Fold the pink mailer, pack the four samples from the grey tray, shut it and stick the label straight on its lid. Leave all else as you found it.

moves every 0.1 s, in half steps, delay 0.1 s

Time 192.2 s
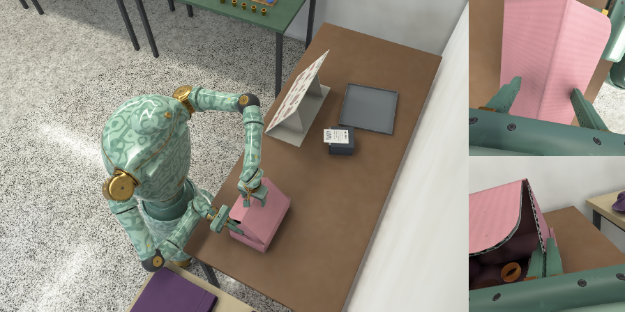C558 R481901402586514451450501413002e392887370 L494883428501600499413502549079e492815500

L514518493484500472490
L514510493483500468500
L513508494484500472500e497482508
L509504496490500483500
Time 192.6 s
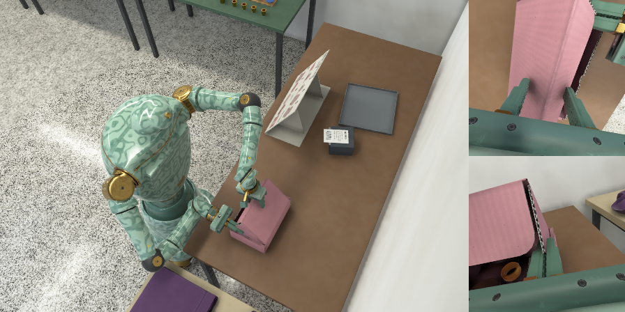C558 R481900402586515451450500413002e393887370 L496887427518598490415521548055e493815502

L505500497496500491500
hold
L502500499499500498487
hold
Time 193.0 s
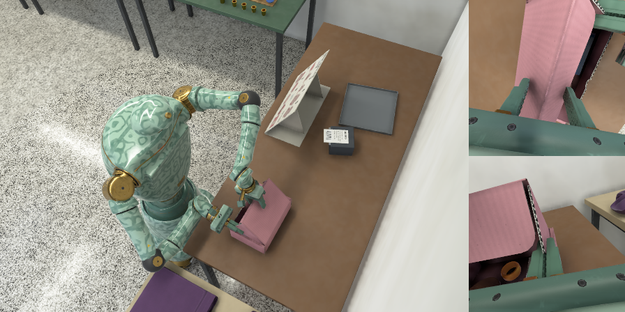C558 R481900402585516450450500414002e393887371 L497887426526596486417530547055e492813503

hold
hold
R498498501502498499516
R491496504
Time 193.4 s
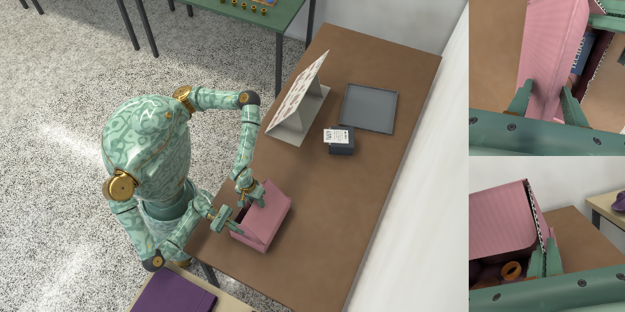C558 R481900402586516451450500413002e393887370 L498887426527595486417530547043e493813503

R478494510
R449490528e480518509
R426486540498500501508e470526512 L498504501499500498500
R439484516486494504500e472502491 L492514506494498487500
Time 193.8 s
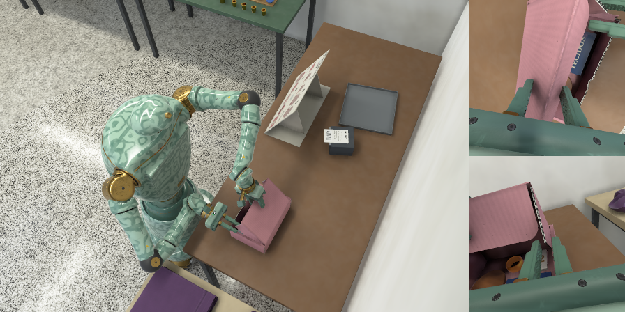C558 R474899406586516452451501413026e390888371 L498887426527595485417531547043e492812503

R467484482475490508500e478468462 L485524510487498477500
R486484462469486510500 L483532510484500472500
R488484461468484513500 L483534510484500470500
R487484464468484513500 L485536510484500470500
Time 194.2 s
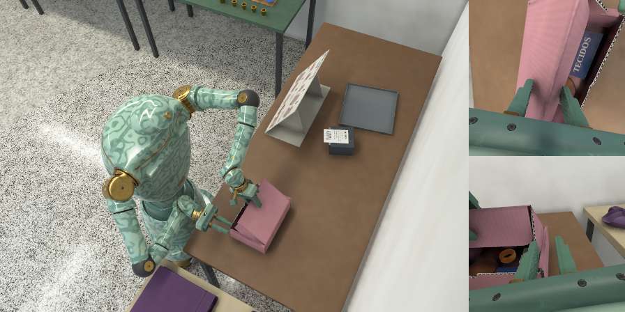C558 R467896402589513456459482411026e385884365 L495892428543587477424549543043e492811502

R487486464468486513500 L488534508484500470500
R489486463468486513500e473436462 L490536507484500470500
R491486462468484511500e469432464 L490534507484500472500
R491486462469484510500e463434469 L493522503491500482500
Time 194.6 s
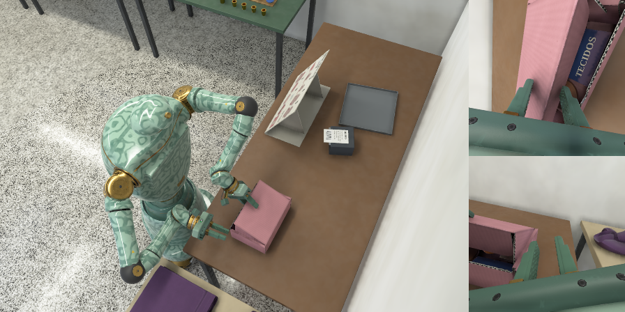C558 R464892395592512464471458414026e379871356 L492899430561572466437569535043e490813496

R493486461470486512500
R495486461468486513500
R497488461468484513500 L498502501500500500500
R501490460470484512500
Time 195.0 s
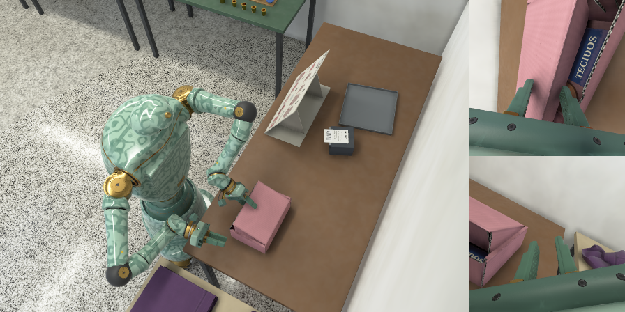C558 R463890386595513471485437424026e370858350 L491901430564568465441574533043e488816492

R504490461470484512500 L500500500
R504490461468484513500
R504492461468484511500
R505492460469484510500
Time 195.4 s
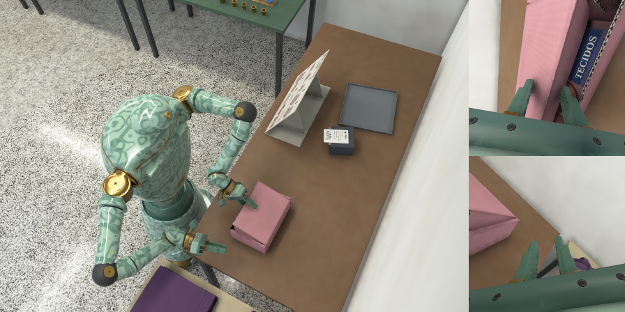C558 R464888378597516479500421439026e361848348 L491901430565568465441574533043e489816492

R507492459470486512500
R505492460468486513500
R506490462468484513500
R505492460470484512500
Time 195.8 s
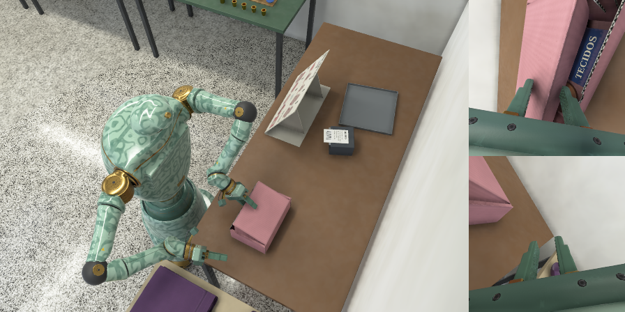C558 R465886369597520486513409460026e355843348 L491901430564568465441574533043e489816492

R505492460470486512500e478496504
R503494470468486513500e481494502
R503496479470486512500e489488501
R503496488481490507500e496490500
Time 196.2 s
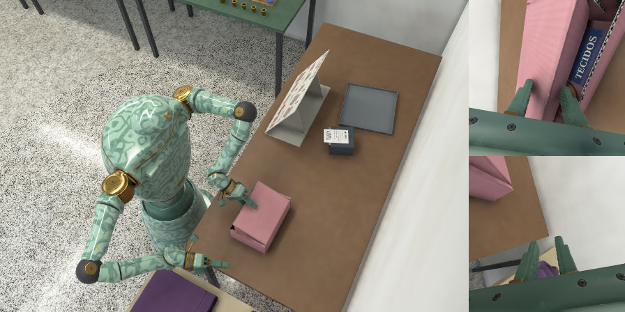C558 R466885362596527492526404486026e350840349 L491901430565568465441574533043e489816492

Re500496500
hold
hold
L497500504508500512500
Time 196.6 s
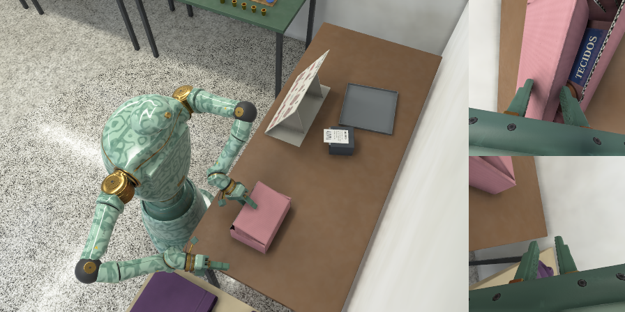C558 R467885361596528493527404489026e350840349 L491901430565568465441574533043e489816492

L494498505514500524504
L492498506516500530500
L488500508517500532512
L484502508517500532500
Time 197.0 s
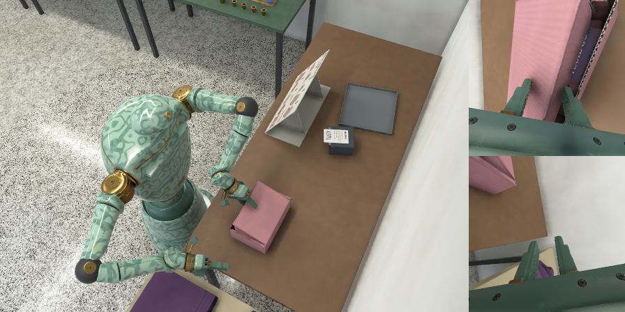C558 R467885361596528493527404489026e350840349 L490901431552581472430559540056e490814496

L482504509517500532514
L481504511517500532500
L483502510515500531514
L483514510516500530500
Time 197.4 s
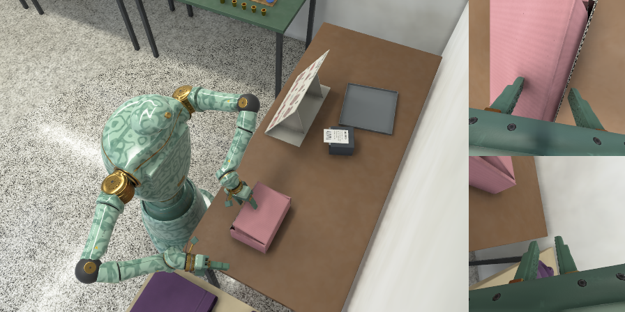C558 R467885361596528493527404489026e350840349 L487902433532593483419536546083e492814500

L487524506516500530500
L491534504517500532500
L495532503516500528500
L496520502509500518500
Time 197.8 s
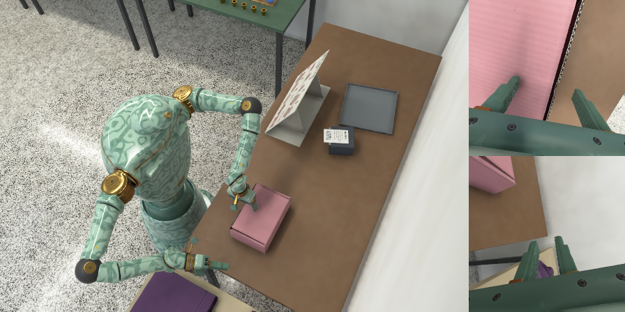C558 R467885361596528493527404489026e350840349 L484907434511599495413512549084e494820500

L498504501503500507500
L501480502
L503454501502500499460
L518422496502500499460
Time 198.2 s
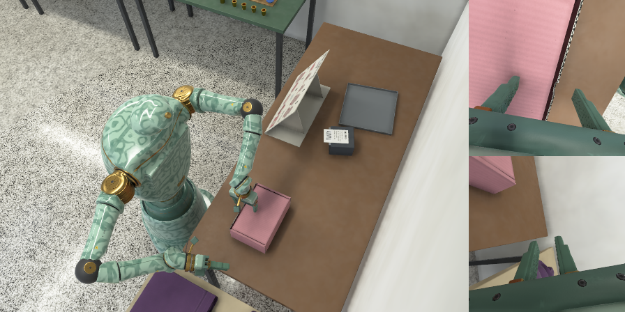C558 R467885361596528493527404489026e350840349 L485904434505600498413506549067e494821501

L536406492501500502460
L548398488502500504460
L550398489502500504473e486458502
L548398488
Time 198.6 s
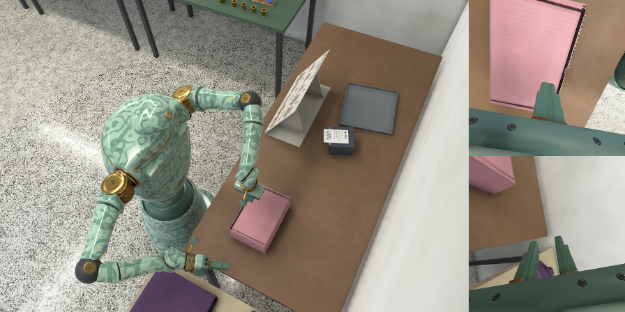C558 R467885361596528493527404489026e350840349 L492886432503600498413504549000e493814503

L548398488503498501500
L548400488
L545404488501500502500
L538420491501500502500e486492480
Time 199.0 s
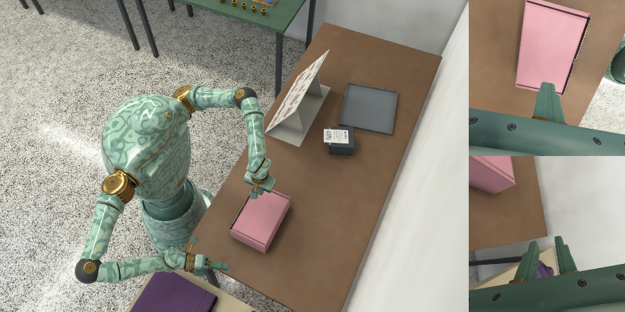C558 R467885361596528493527404489026e350840349 L502864429502600499413502549000e490807502

L526442494501500502500e494506478
L514470498
L504492500502500499500
hold
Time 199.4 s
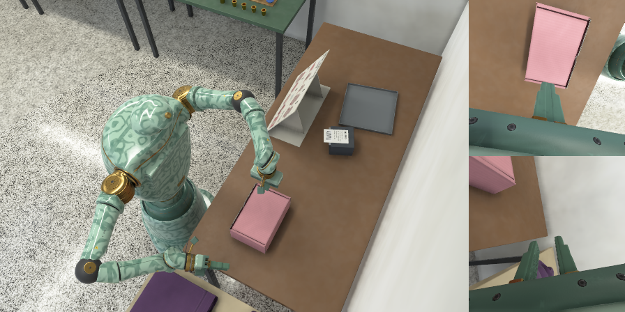C558 R467885361596528493527404489026e350840349 L507854428500600500413500549000e488806498

hold
hold
B501506500
B502516500
